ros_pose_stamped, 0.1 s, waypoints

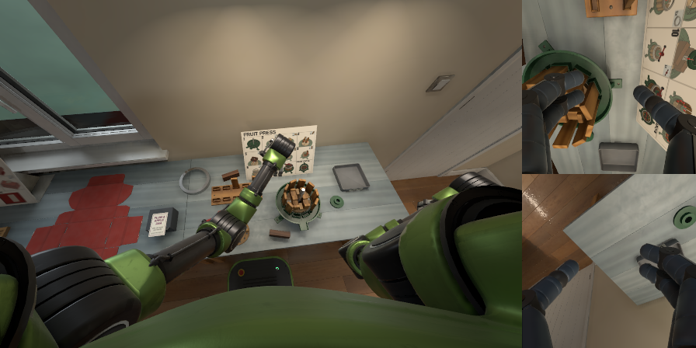R 245 -674 313, 15 -8 -98, 47 88 0, 65, tips 0 -42 145, 12 41 147, -12 40 147. L 556 -134 232, -6 0 -100, 99 -11 -6, 52, tips 0 35 146, 12 -34 146, -12 -34 147. Base. Head -6 59. Camera 101 -10 950, 51 -5 -86, -10 -99 0
right_pose: {position: {x: 0.2447, y: -0.6740, z: 0.3126}, orientation: {x: 0.240, y: 0.967, z: -0.021, w: 0.085}}
right_gripper: {position: 0.0650}
right_thumb: {thumb_x: 0.0000, thumb_y: -0.0417, thumb_z: 0.1455}
right_index: {index_x: 0.0115, index_y: 0.0405, index_z: 0.1466}
right_middle: {middle_x: -0.0115, middle_y: 0.0405, middle_z: 0.1465}
left_pose: {position: {x: 0.5562, y: -0.1343, z: 0.2317}, orientation: {x: -0.745, y: -0.666, z: 0.022, w: 0.021}}
left_gripper: {position: 0.0525}
left_thumb: {thumb_x: 0.0000, thumb_y: 0.0354, thumb_z: 0.1457}
left_index: {index_x: 0.0115, index_y: -0.0344, index_z: 0.1465}
left_middle: {middle_x: -0.0115, middle_y: -0.0341, middle_z: 0.1468}
base: {forward: 0.0000, left: 0.0000, turn_left: 0.000}
head: {pan: -0.101, tilt: 1.029}

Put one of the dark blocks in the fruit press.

right_pose: {position: {x: 0.2449, y: -0.6751, z: 0.3126}, orientation: {x: 0.238, y: 0.967, z: -0.021, w: 0.083}}
right_gripper: {position: 0.0653}
right_thumb: {thumb_x: 0.0000, thumb_y: -0.0419, thumb_z: 0.1461}
right_index: {index_x: 0.0115, index_y: 0.0409, index_z: 0.1466}
right_middle: {middle_x: -0.0115, middle_y: 0.0405, middle_z: 0.1470}
left_pose: {position: {x: 0.5786, y: -0.0650, z: 0.2119}, orientation: {x: -0.733, y: -0.680, z: 0.019, w: 0.018}}
left_thumb: {thumb_x: 0.0000, thumb_y: 0.0356, thumb_z: 0.1457}
left_index: {index_x: 0.0115, index_y: -0.0339, index_z: 0.1468}
left_middle: {middle_x: -0.0115, middle_y: -0.0345, middle_z: 0.1468}
base: {forward: 0.0002, left: 0.0005, turn_left: 0.000}
head: {pan: -0.104, tilt: 1.030}
